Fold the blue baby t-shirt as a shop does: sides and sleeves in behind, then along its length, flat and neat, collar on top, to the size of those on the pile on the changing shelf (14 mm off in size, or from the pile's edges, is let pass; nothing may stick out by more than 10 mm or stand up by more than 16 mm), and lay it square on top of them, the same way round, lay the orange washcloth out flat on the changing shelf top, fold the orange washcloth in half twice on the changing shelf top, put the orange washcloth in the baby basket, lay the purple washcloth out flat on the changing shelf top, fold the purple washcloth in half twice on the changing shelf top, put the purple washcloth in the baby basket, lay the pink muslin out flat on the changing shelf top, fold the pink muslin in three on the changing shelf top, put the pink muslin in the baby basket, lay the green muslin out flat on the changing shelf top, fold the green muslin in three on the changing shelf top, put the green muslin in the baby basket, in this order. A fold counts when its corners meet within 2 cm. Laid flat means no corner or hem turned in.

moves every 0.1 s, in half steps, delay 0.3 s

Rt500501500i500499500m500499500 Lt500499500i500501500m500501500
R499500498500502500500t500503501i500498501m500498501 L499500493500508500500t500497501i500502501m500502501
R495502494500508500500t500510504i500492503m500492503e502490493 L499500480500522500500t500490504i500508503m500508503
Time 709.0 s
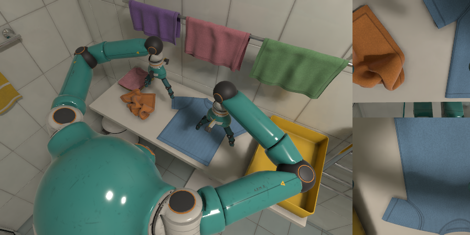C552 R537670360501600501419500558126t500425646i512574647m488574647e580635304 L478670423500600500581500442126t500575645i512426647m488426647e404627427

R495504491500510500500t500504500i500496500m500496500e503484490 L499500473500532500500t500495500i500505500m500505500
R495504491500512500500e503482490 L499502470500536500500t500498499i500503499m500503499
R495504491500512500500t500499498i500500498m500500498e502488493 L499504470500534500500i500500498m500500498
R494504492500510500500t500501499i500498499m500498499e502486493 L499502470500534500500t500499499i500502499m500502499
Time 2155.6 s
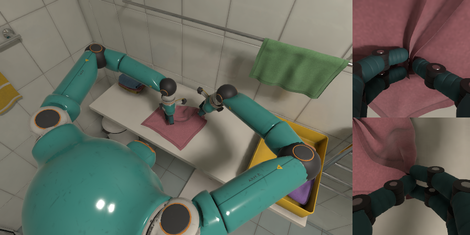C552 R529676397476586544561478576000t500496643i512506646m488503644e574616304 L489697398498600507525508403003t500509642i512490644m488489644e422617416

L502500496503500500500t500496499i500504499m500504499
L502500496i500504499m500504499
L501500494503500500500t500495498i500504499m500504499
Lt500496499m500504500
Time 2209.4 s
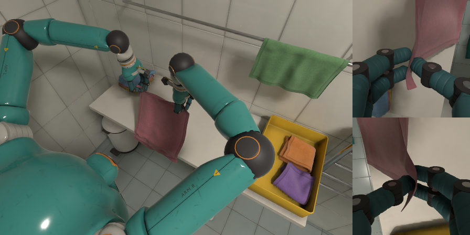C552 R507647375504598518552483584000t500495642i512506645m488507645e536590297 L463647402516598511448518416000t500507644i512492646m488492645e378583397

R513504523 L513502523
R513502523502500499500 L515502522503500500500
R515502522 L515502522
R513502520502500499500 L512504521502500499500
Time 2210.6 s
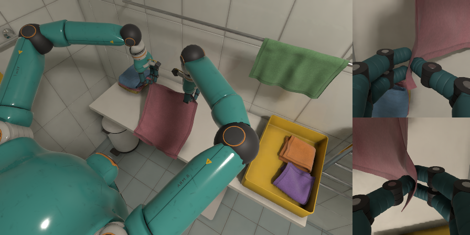C552 R516649389505598521552480583000t500495642i512506645m488507645e532595305 L472648415517598513448520417000t500507644i512492646m488492645e387588398

hold
hold
hold
hold
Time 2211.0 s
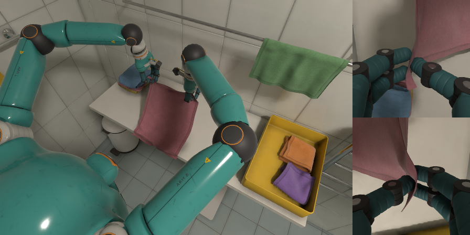C552 R516649390505598521552480583000t500495642i512506645m488507645e531595306 L472648417517598514448521417000t500507644i512492646m488492645e388588398

hold
R504494505 L502494506
R506490511 L506490511
R507488512 L507488512
R507490512 L506490511
R507490512 L507490512e511492494
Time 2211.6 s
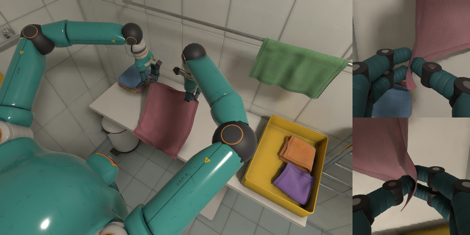C552 R517647391505598521552480583000t500495642i512506645m488507645e531595307 L473647418517598514448521417000t500507644i512492646m488492645e389588398

R507490512 L507490512e512494496
R507490512 L507490512
R506494511 L507494512
R507490512 L507490512
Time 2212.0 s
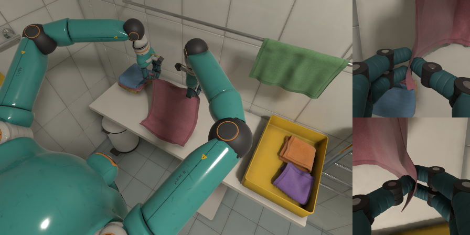C552 R519645394505598521552480583000t500495642i512506645m488507645e529595309 L475645420517598514448521417000t500507644i512492646m488492645e391587397

R506494511 L506492511
R505498506
hold
hold
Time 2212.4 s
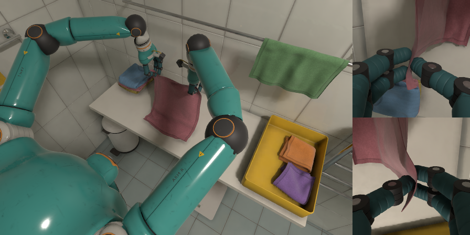C552 R520644396505598521552480583000t500495642i512506645m488507645e527595311 L476643423517598514448521417000t500507644i512492646m488492645e393588397

hold
hold
R500500500 L501500502
hold
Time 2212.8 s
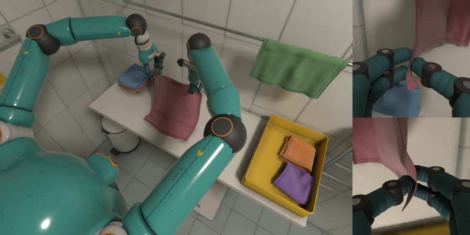C552 R520644397505598521552480583000t500495642i512506645m488507645e527595311 L476643423517598514448521417000t500507644i512492646m488492645e393588397

hold
hold
R496510495 L496512495
R494522489 L493524491
R493528488e512502486 L491528489
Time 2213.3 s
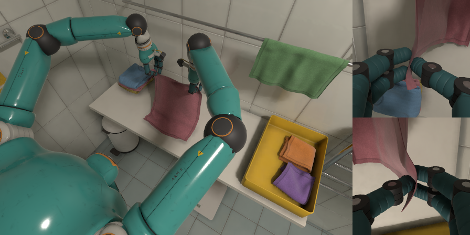C552 R520644397505598521552480583000t500495642i512506645m488507645e527595311 L476643423517598514448521417000t500507644i512492646m488492645e393588397

R493524488 L493522488
R493518488 L493520488
R494520489 L494520489
R495516491 L494516489
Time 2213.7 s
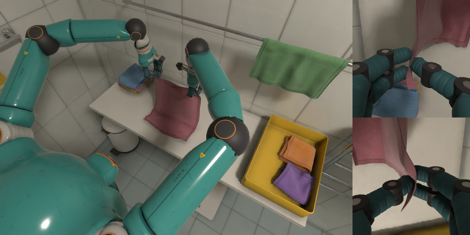C552 R519648395505598521552480583000t500495642i512506645m488507645e529596310 L475647421517598514448521417000t500507644i512492646m488492645e392589398

R494516489 L493514491
R493516488 L491516489
R492518486 L492520486498500501500
R490520485498500501500 L490520485
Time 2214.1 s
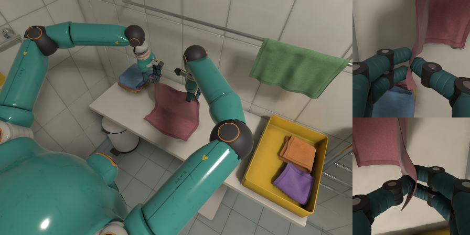C552 R518652393505598521552480583000t500495642i512506645m488507645e530597308 L474651419517598514448521417000t500507644i512492646m488492645e390589399

R491522482 L489522483498500501500
R489520480498500501500 L489522483498500501500
R489520480498500501500 L488522482
R488522482498500501500 L488520479498500501500
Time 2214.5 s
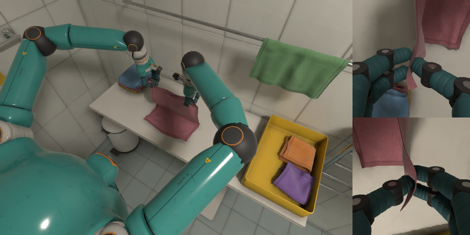C552 R516656390505598520552480583000t500495642i512506645m488507645e533598306 L472656416517598513448520417000t500507644i512492646m488492645e387590399

R487522480498500501500 L488520479
R488520479497500502500 L488520482496500501500
R489520480 L488520482
R489520483 L488520482e497498500
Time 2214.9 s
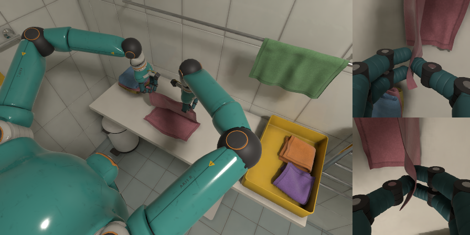C552 R513661385504598520552481583000t500495642i512506645m488507645e535599304 L469660412516598512448519417000t500507644i512492646m488492645e385591400

R489520483498500501500 L489520483498500501500
R491520482497500502500 L491520482497500502500
R491520482497500502500 L489520483497500502500
R489518483497500502500 L489520483497500502500
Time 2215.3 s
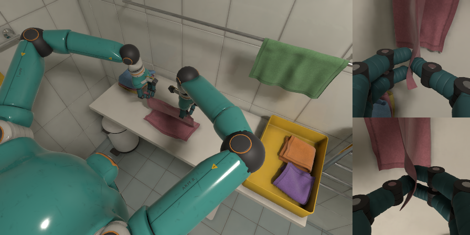C552 R510665381503598518552483584000t500495642i512506645m488507645e536600302 L467665408515598511448517416000t500507644i512492646m488492645e384591400

R489518483497500502500 L489518483497500502500
R489520483 L489520483
R491518482496500501500 L489518483498500501500
R491518482 L489518483496500501500
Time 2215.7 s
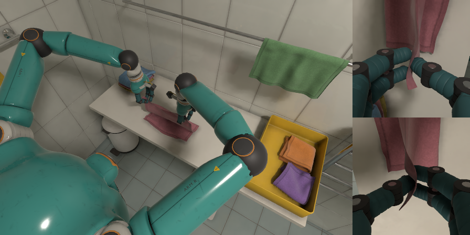C552 R508669378502599516553485584000t500495642i512506645m488507645e538602301 L464669404514599508448514416000t500507644i512492646m488492645e383593401

R489518483497500502500 L490518485496500501500
R490518485 L489520483497500502500
R490516485497500502500e502500496 L490518485
R494512489 L494510489498500501500
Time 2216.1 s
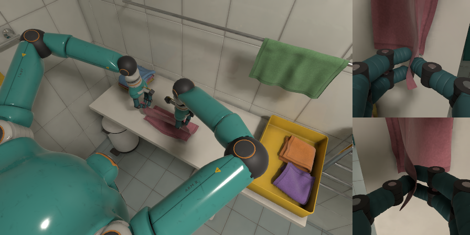C552 R506673374501599514553487584000t500495642i512506645m488507645e538603301 L462672401513599507448513416000t500507644i512492646m488492645e383594401

hold
hold
hold
hold
